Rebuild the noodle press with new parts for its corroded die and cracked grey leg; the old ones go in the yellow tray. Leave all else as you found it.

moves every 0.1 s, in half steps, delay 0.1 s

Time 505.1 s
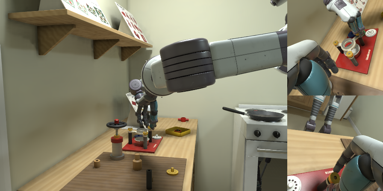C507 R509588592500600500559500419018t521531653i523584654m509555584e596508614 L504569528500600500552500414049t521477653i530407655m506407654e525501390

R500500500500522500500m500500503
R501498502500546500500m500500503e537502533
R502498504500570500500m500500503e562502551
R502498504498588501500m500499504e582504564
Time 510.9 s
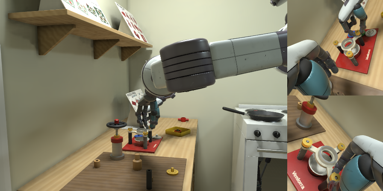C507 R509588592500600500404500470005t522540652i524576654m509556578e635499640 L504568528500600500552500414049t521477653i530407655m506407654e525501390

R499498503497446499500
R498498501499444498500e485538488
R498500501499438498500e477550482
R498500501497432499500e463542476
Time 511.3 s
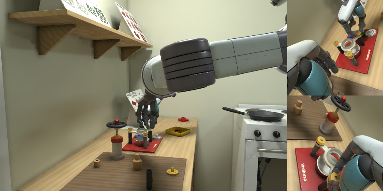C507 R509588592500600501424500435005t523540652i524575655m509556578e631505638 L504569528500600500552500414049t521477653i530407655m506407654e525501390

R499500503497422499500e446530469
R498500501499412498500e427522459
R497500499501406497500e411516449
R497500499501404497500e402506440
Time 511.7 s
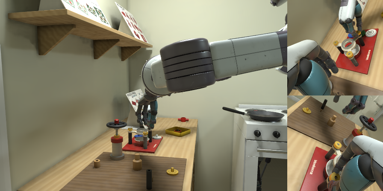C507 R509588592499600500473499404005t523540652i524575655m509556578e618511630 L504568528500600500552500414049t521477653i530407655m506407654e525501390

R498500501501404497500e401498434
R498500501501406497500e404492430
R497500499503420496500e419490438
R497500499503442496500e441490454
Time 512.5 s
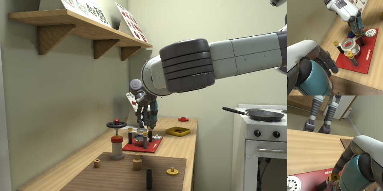C507 R509587592500600499559500419006t523539652i524575655m509556578e596509615 L504568528500600500552500414049t521477653i530407655m506407654e525501390

R497492499
hold
hold
R497498499
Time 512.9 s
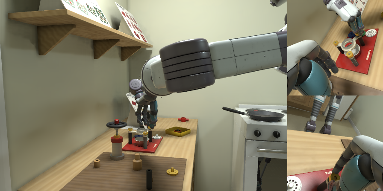C507 R509587592500600500559500419006t522540653i524576655m509556578e596509615 L504568528500600500552500414049t521477653i530407655m506407654e525501390

R497500499t499507498i501490497
R499500498t500502499i501497499
Rt500499500i500501500
R497500499
Rt500499500i500501500
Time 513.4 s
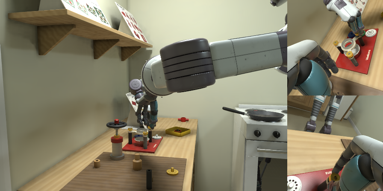C507 R509587592500600500559500419008t522538653i524577655m509556578e596509614 L504568528500600500552500414049t521477653i530407655m506407654e525501390

hold
Rt500497500i500502500
Rt500493500i499507500m500499504
R500500500t499494500i498508499m500498508
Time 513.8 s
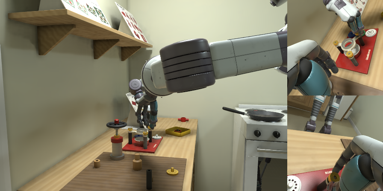C507 R509587592500600500559500419013t522535653i524581655m509555579e596509614 L504569528500600500552500414049t521477653i530407655m506407654e525501390

Ri498505500m500498509
Ri499501500m500500508
Rm500501506
R500500500500504500500m500500503
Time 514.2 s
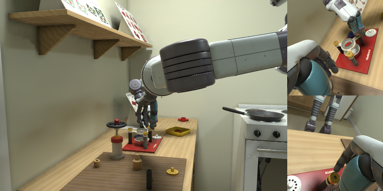C507 R509587592500600500559500419018t522531653i522586655m509554589e596509614 L504569528500600500552500414049t521477653i530407655m506407654e525501390

R500500500500524500500m500500503
R501500502500548500500
R503500501498570501500e564506550
R503500501498586501500e583504561
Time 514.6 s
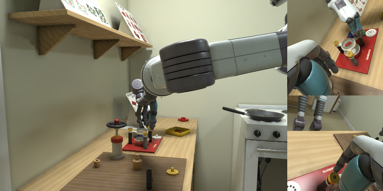C507 R509588592501600501531500405018t522531653i522585655m509554593e603510620 L504569528501600500552500414049t521477653i530407655m506407654e525501390

R504498503498594501500e594502566
R504500503499596503500e600500564
R501498502499594503500e596492556
R500498500497592504500e585482548
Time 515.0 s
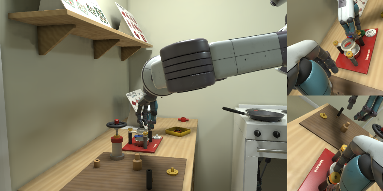C507 R509588592502600501472502404018t522531653i522585655m509554593e617510630 L504569528500600500552500414049t521477653i530407655m506407654e525501390

R502500499497582504500e567468540
R502500499497570504500e551462530
R500498500499564503500
R502502499499560503500
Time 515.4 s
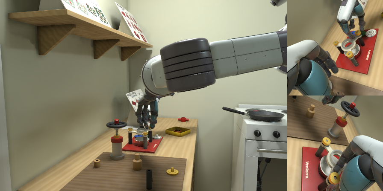C507 R509587592502600500421501439018t522531653i522585655m509554593e631502639 L504568528500600500552500414049t521477653i530407655m506407654e525501390

R502500499499558503500e524484512
R502500499501556502500e522504509
R502500499501556502500e516514505
R500500500501558502500e510516502
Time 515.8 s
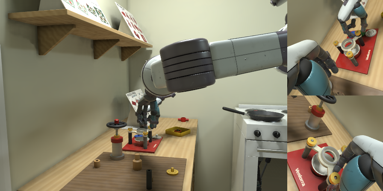C507 R509588592501600499403501477018t522531653i523585655m509554593e636501640 L504569528500600500552500414049t521477653i530407655m506407654e525501390

R500498500501560502500e503516496
R499500498503564501500
R501502497503574501500
R499502498503582501500e466532482
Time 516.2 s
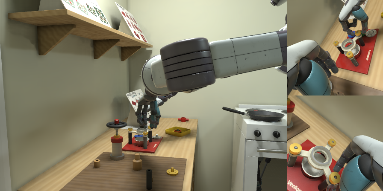C507 R509587592501600499401501517018t521531653i523585655m509554593e636504640 L504568528500600500552500414049t521477653i530407655m506407654e525501390

R498500501503590501500e448528473
R497500499504594498500e434528464
R497498499504596498500e424530456
R499500498504590498500e424530451
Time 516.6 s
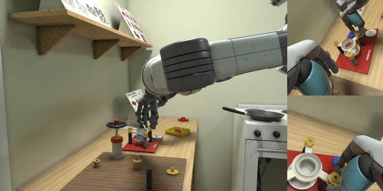C507 R509587592500600498432501574018t521531653i523585655m509554593e627511635 L504568528500600500552500414049t521477653i530407655m506407654e525501390

R501502497504570498500e438524458
R501498497504546498500
R502500499504522498500
R500500500503508496500
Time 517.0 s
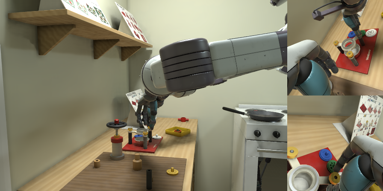C507 R509587592499600499472501596018t521531653i523585655m509554593e615516626 L504569528500600500552500414049t521477653i530407655m506407654e525501390

R501500502
R500500500
hold
hold
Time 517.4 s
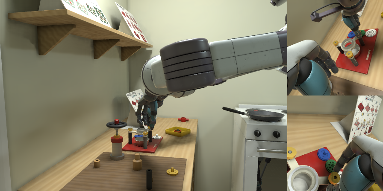C507 R509587592500600500473500596018t521531653i523585655m509554593e614516626 L504569528500600500552500414049t521477653i530407655m506407654e525501391

Rt500501500i500498500
Rt500504500i501496500
Ri501496500
Rt500503500i501496500
Rt500503500i500501500
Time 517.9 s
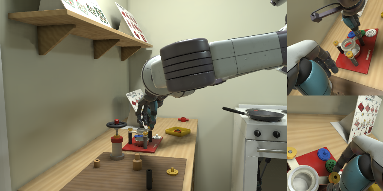C507 R509587592500600500473500596013t522535653i523582655m509554593e614516626 L504569528500600500552500414049t521477653i530407655m506407654e525501390

hold
R500500500500494500500t500499500i500499500
R500500500500474500500t500504499i500493499m500500499
R500500500500452500500t500509498i501487497m500499496
R501500502498428501500t501512497i502485496e558474542
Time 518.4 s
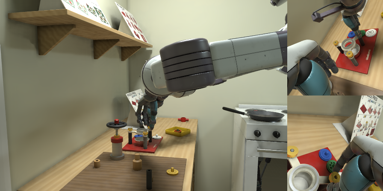C507 R509587592501600500461500592011t522536653i523581655m509554592e617515628 L504569528500600500552500414049t521477653i530407655m506407654e525501390

R501498502498412501500m500500496e571466547
R503498501499406503500t501512497m500500496e575468545
R501498502497406504500t500512497m500500496e569470539
R501500502496410502500m500500496e557472532
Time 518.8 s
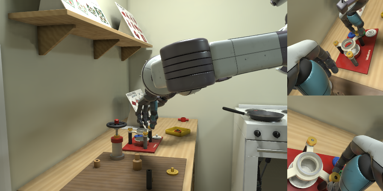C507 R509588592501600501414500551009t523537653i523579654m509554587e630508637 L504568528500600500552500414049t521477653i530407655m506407654e525501390

R501500502496414500500m500500496e538460521
R501500502496424502500e521456514
R501500502496436502500m500500496
R501500502496444500500
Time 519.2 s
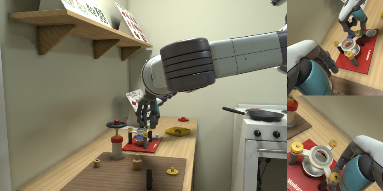C507 R509588592500600501400501495008t522537653i523579654m509554582e635500640 L504568528500600500552500414049t521477653i530407655m506407654e525501391

R498500501497444499500
R498500501498444501500m500502499
R499500503498446501500
R498500501497446499500
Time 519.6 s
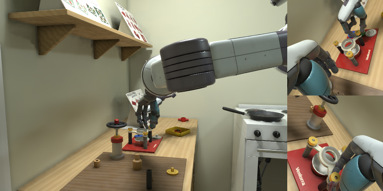C507 R509587592500600501408501460009t522537653i523579654m509554579e634499640 L504569528500600500552500414049t521477653i530407655m506407654e525501390

R498500501497440499500e481546485
R500500500497434499500
R500500500497426499500
R497498499500416500500
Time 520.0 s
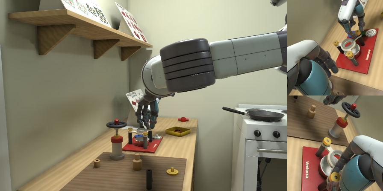C507 R509587592500600500439500421009t523538653i523579654m509556579e628508636 L504569528500600500552500414049t521477653i530407655m506407654e525501390

R497500499500410500500e417516452
R497500499501406497500e405504445
R497500499501404497500e398500437
R499500498501404497500e400496432
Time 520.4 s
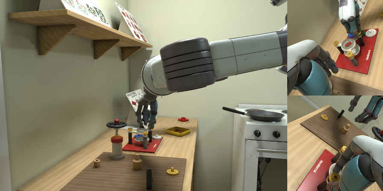C507 R509587592499600500492499400009t523538653i523579654m509556579e615510629 L504568528500600500552500414049t521477653i530407655m506407654e525501391

R499498498501410497500e410490434
R499500498503432496500
R499498498503456496500t498511497m500500499
R499494498504478498500
